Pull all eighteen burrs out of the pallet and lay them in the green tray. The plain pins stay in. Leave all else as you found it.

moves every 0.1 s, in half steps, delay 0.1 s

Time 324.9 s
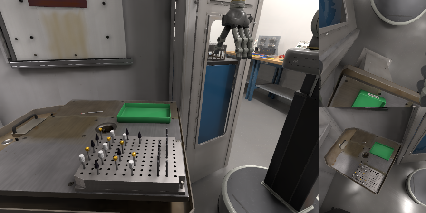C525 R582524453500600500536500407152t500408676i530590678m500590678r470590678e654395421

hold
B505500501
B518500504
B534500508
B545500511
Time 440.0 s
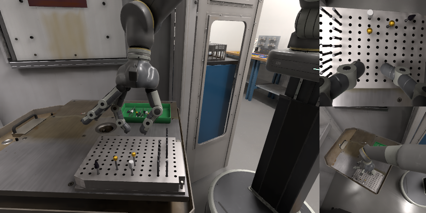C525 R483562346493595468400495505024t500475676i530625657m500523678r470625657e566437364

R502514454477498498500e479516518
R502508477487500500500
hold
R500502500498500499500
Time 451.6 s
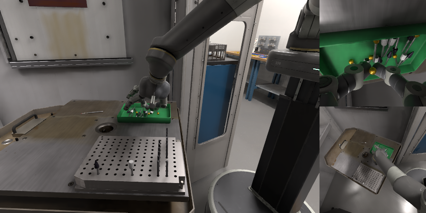C525 R489576412482584551403476504000t500486676i530594676m500509678r470598675e574463336

hold
R500510500504502499500
R500528500511504500500
R499534497511502500500t500505498m500493497
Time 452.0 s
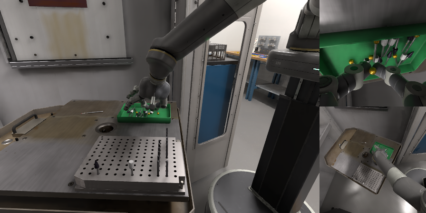C525 R489577411482583553403476504000t500486676i530594676m500509678r470598675e574465335

R501526498506502500500t500499500m500499500
R502514501t500498500m500501500
R500506500t500497500m500502500
R498488493496498499500t500497500m500504500
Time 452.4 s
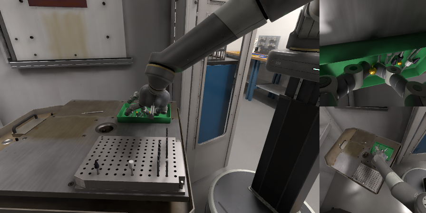C525 R490582411483580558403476504002t500485676i530594676m500510679r470598675e574474332

R496460482488496498500t500492500i500509496m500510500r500508496e503446514
R488442462477496498500t500491500i500519490m500511500r500516491
R479442439469496497500t500494500r500516490
R471450422465496496500t500497500i500519488r500512492
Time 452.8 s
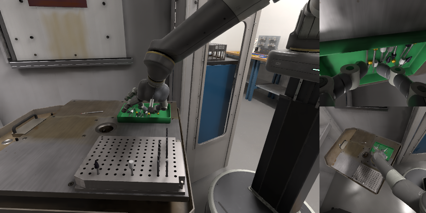C525 R488576406482585550403477504016t500479676i530602673m500518678r470605672e575463335

R469458410463494495500i500513491r500509493
R469466408461494497500i500511492r500509492
R467474408461494497500r500507494
R465480409461494497500i500503497r500506495
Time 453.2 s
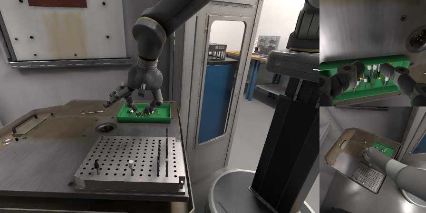C525 R482566387483595525402481505023t500476676i530622660m500522678r470619662e573447346

R464486406461494497500e472482547
R466490405461494497500i500503497e470494542
R467494403461494497500i500504496
R467496403461494497500
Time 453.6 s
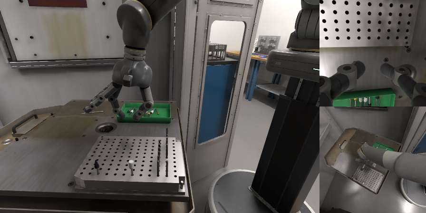C525 R475563366485599497401485505023t500476676i530622660m500522678r470625657e568442356

R466498401459494496500
R466504401459494496500i500503497
R467512403461494497500
R471516415465496498500
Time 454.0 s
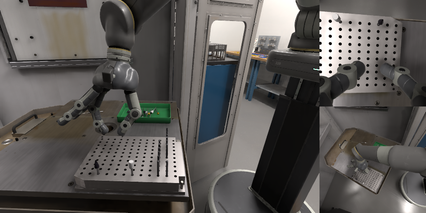C525 R467562343489594469401490504023t500476676i530622660m500522678r470625657e560446364

R479516435473496499500
R486512461481498500500i500503497
hold
hold
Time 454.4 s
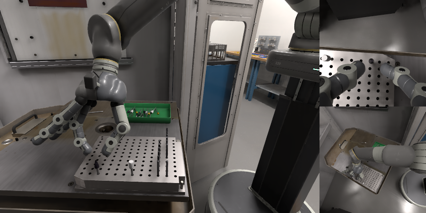C525 R462564329492587451400492502023t500476676i530621661m500522678r470625657e553455369

Ri500503497
hold
Ri500503497
R501504498i500503497
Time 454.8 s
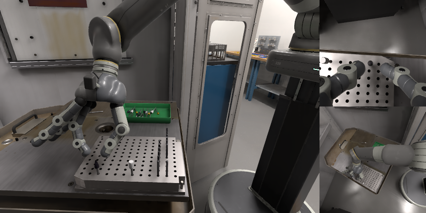C525 R462565328492586450400492503023t500476676i530619662m500522678r470625657e553455369

R498522493i500503497
R498540487t500505500i500507494m500495500
R498542487m500494500e491532488
R501534492t500506500i500507494m500494500
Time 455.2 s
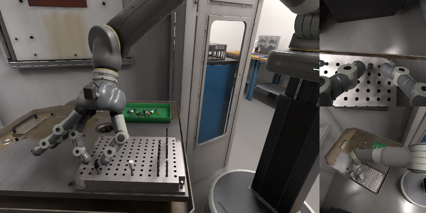C525 R462570327492586450400492503020t500477676i530620662m500520679r470625657e552458369

R501522496t500506500m500494500
R501514498t500505500m500494500
R500506500t500505500m500494500
Rt500501499m500498499
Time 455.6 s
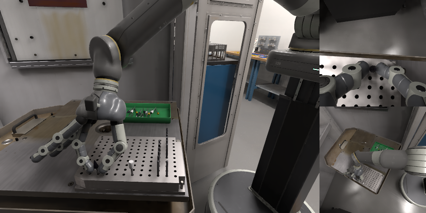C525 R462575326492586450400492503007t500483676i530625657m500514679r470625657e551462367

R500500500t500504498i500499501m500494497r500499501
R500498500t500508497i500495505m500488495r500495505
R500486500t500505499i500491508m500492498r500491507
R500468500i500491507m500494498r500491507
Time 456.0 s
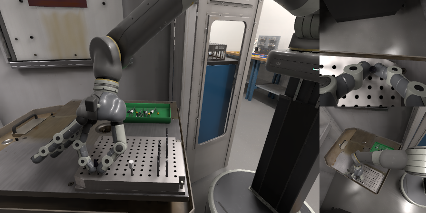C525 R462575326492586450400492503001t500486675i530622660m500510677r470622660e551462367

R503438499506500500500i500492506r500492506
R503422497511500500500i500494504r500492505
R503444497t500505498i500493504m500493497r500492505
R500482500503500499500t500506498i500492505m500492497r500492505
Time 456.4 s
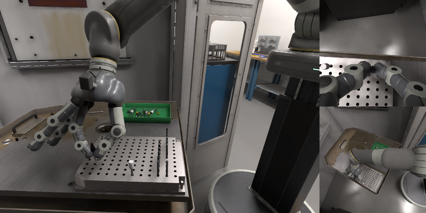C525 R463561325491588454400491503001t500486676i530612667m500510678r470611668e555455366

Rt500507497i500492505m500490496r500492505
R500500500t500504498i500492505m500494497r500492505
R503498503502500501500
R509496522508502501500i500497501r500498501
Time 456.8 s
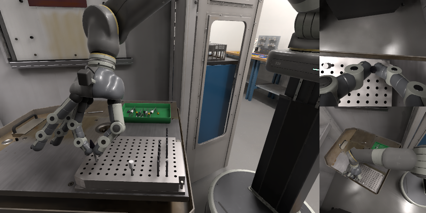C525 R463561326492589454400492503001t500486675i530603673m500510678r470602673e555454365

R517496548516504502500m500494498r500501499
R529496574525504502500i500501499m500493498
R538498590531504503500t500505498i500499500m500492497r500499500e537462475
R537504598533504503500t500506498i500497502m500490496r500496502e539468469
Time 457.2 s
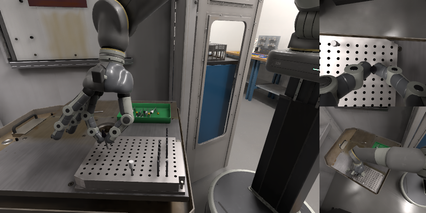C525 R467561338489594467401490504001t500486675i530601673m500510678r470601673e560448364

R535508598535506504500t500507497i500496502m500489495r500495502
R533510597535506502500t500508497i500496502m500487494r500496502
R533512597535504502500t500509497m500486494r500497501
R533516597535504502500i500497501r500498501
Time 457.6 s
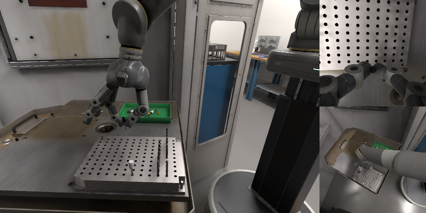C525 R475562360485599492401486506000t500487675i530597675m500510678r470597675e567442358

R535516598535506502500
R536518596535506504500
R538522596535504504500
R539528599535506502500
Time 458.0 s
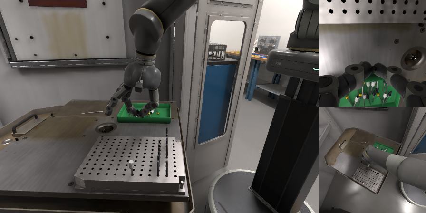C525 R482566382483597516402482506000t500487675i530595676m500510678r470595676e572442351

R537532598537506503500e513554445
R533536597537504505500e510568444
R531536592535504504500
R524532575528504504500
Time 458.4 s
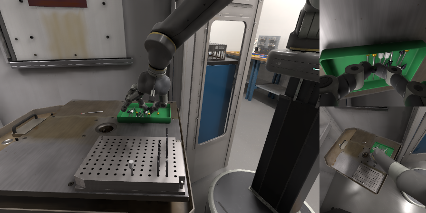C525 R490573404482589541403478504000t500487676i530594676m500510678r470595676e575451341

R518526551520504503500
R508514524
R504506508504500499500t500507497m500488495
Rt500504498m500493497
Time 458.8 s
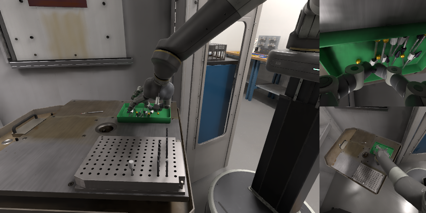C525 R493578413481584551403476504000t500487676i530594676m500510678r470595676e575462336

R500500500t500503499i500503499m500494498r500502499
R500502500502500501500i500505498r500504498
R500518500508502501500i500506498r500506498
R500534500513502498500t500503499i500503499m500495498r500503499
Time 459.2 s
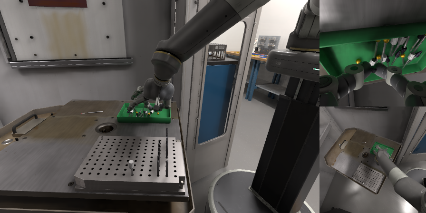C525 R493578413481583553403476504001t500486676i530598675m500511678r470597675e575463335

R501532498t500501499i500498501m500498499r500499501
R503520499t500499500i500496502m500501500r500495502
Rt500498500m500502500
R501498498t500497500m500503500
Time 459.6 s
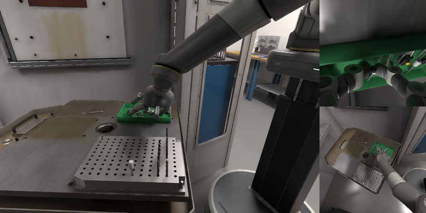C525 R494584413483580557403477503003t500486676i530597675m500512678r470597675e575472332

R498472489494498500500t500495500i500499500m500504500
R499446474484498498500t500491500i500513492m500510500r500514492
R497436450474498497500i500520488r500517491
R493444425467496497500i500519488r500517490
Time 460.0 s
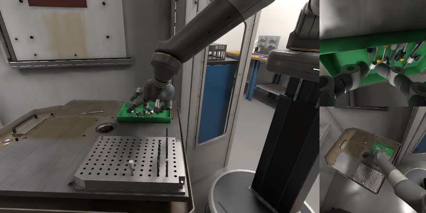C525 R493576409482585550403477504015t500480676i530602673m500518678r470601673e576464334

R491454407463494495500i500514490r500515490
R490462403462494495500i500511492r500513490e504422553
R486468402461494497500t500499500r500510492e501436551
R486474402461494497500i500505496e494448553
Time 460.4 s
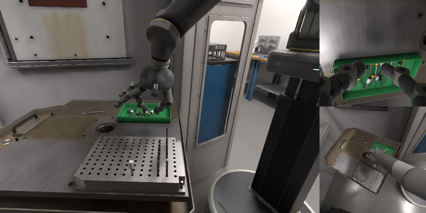C525 R491567388483595525402481505023t500476676i530622659m500523678r470621661e578443344

R487480400462494495500
R485484401462494495500
R483490400461494497500r500501499
R483494398459494496500
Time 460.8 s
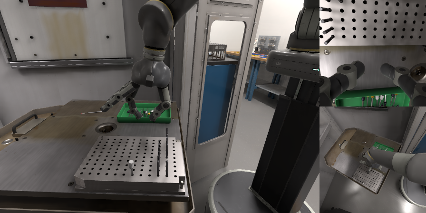C525 R488563366485599498401485505024t500475676i530624657m500523678r470624658e576435354

R484498397459494496500
R485502399461496497500
R488508398461494497500e465518528
R489510400461494497500
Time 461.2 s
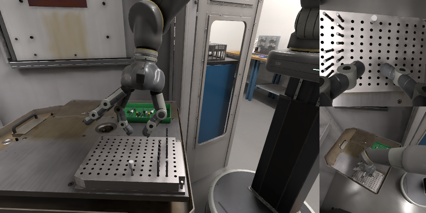C525 R485562343489595470401489504024t500475676i530624657m500523678r470624657e570434362

R490512422467496497500
R491514448477498498500
R497510473485500499500
R500504489494500500500
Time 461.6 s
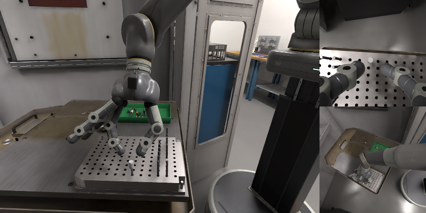C525 R483564328492587451400492503024t500475676i530624657m500523678r470624657e564439366

R500502500
hold
hold
hold
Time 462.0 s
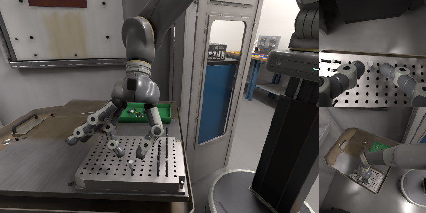C525 R483565327492586450400492503024t500475676i530624657m500523678r470624657e563440367

R503514492
R503528486t500504500m500495500
R501530485t500505500m500494500
R499524491t500505500
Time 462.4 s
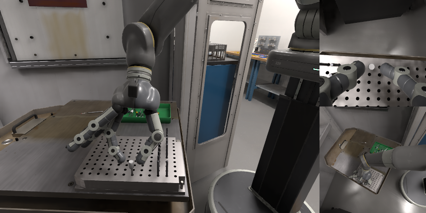C525 R483569325492586450400492503021t500477676i530624657m500521678r470625657e562442366

R499514497t500505500m500494500
R500508500t500505500m500494500
Rt500505500m500494500
Rt500502500m500497500
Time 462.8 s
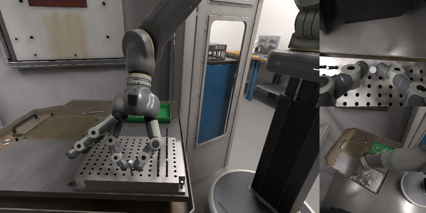C525 R483572325492586450400492503009t500482676i530624657m500514679r470625657e561444366

R500488500t500503498i500499501m500494497r500499501
R500472500t500506497i500493506m500488494r500493506
R499438502504500499500t500509496m500484493
R499418502511500500500i500492506r500492506
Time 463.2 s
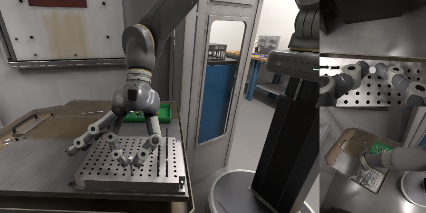C525 R483569325492586450400492503007t500483676i530623658m500513678r470623658e562442366

R500442500t500510496i500492506m500486494r500492506
R501480498i500492506r500492506
Ri500492505r500492505
R499500502i500492505r500492505
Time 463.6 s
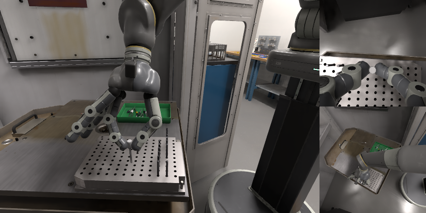C525 R483557325492588454400492503006t500483675i530612667m500512678r470612667e567436365

R502498505503500499500i500492505r500492505
R505496523508502501500i500492505r500492505e513494488
R507496545516502502500i500492505r500492505
R513498571525504502500
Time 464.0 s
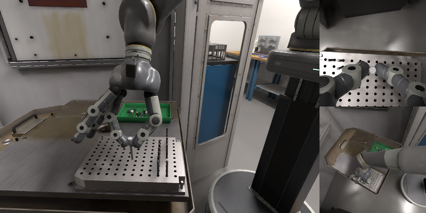C525 R484557329491590458400492503006t500483675i530602673m500512678r470603673e568436364

R517500589530506504500
R517508595533506503500
R517512593533504503500
R516516593535504504500
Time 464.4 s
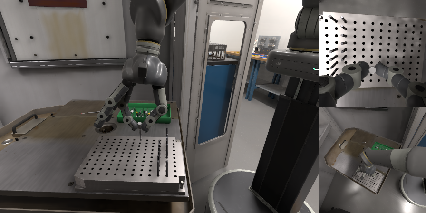C525 R487558348487597479401488505006t500483675i530598676m500512678r470598675e574432360

R517518593535506502500
R517520593535506502500e518520455
R517520595535506504500e517526453
R519524596537504505500
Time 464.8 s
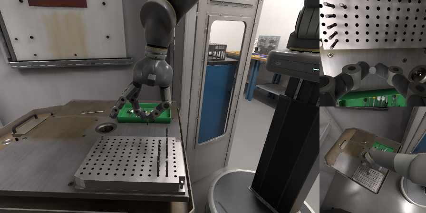C525 R491562369485599504401484506006t500483675i530598676m500512678r470598675e578433354

R519526596537504505500
R517526593535506504500
R514528592535506504500
R513532594535506502500
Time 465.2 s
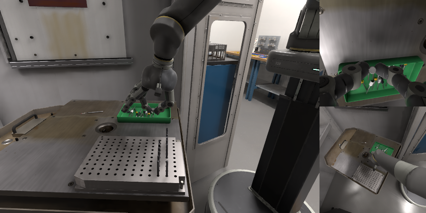C525 R494568390482594529402480505006t500483675i530598676m500512678r470598675e580440345

R513536589535504504500
R513532571528504504500
R511526546520502503500
R506514524
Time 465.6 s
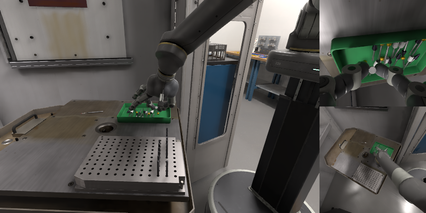C525 R497575408482585549403477504006t500483675i530598676m500512678r470598675e579455336

hold
hold
hold
R501518498509502499500
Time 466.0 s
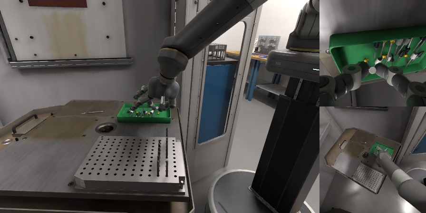C525 R497576410481584551403476503006t500483675i530598676m500512678r470598675e579458334

R501534498515504499500t500507498i500501499m500490496
R500534494511504500500t500502499i500500499m500496499
R501522496t500499500i500500501m500501500
Rt500498500i500500501m500502500
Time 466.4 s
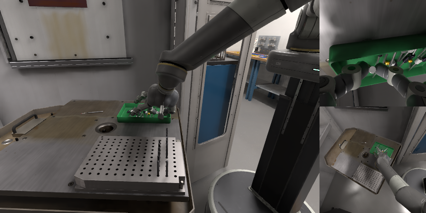C525 R497582409483580558403477503007t500482676i530598675m500513678r470598675e580469329

R500498500t500497500i500499501m500503500
R499474497494498500500t500496500m500504500
R497448497488498498500t500493500i500512492m500508500r500513492e501436522
R495426496479496494500t500496500i500527482r500519488e498408540
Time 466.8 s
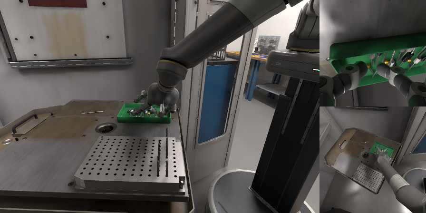C525 R497578409483582555403477503014t500479676i530593679m500517678r470598675e579467330

R491418490470494494500t500498500i500525484m500504500r500520487
R485420482467496492500t500492500m500509500r500514490
R480424474467496492500t500483500m500517500r500509493
R472428465467496492500t500476500i500505496m500524500r500505495
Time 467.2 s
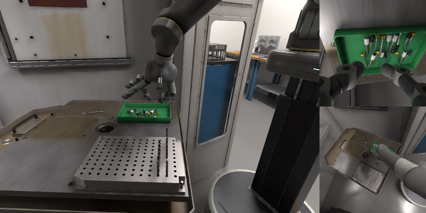C525 R495561405485592536402482504029t500473676i530617664m500525678r470620661e579444343

R469436457465496492500t500472500i500505496m500527500r500503497
R464442453465494492500t500471500i500505495m500528500r500504496
R464448453467494492500t500473499i500505496m500528499r500505496
R472462460475496493500t500472499i500505496m500528499
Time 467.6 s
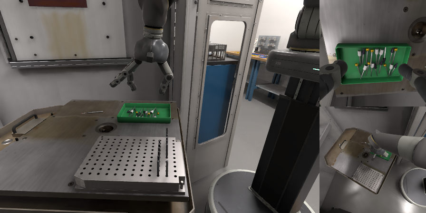C525 R488548395489599511401489503090t500443677i530621661m500557679r470621661e577430359

R481476470482498496500t500481500i500503497r500504496
R492490482490500499500t500486500i500503497r500501499
R498498495
R501500498498500499500t500496500
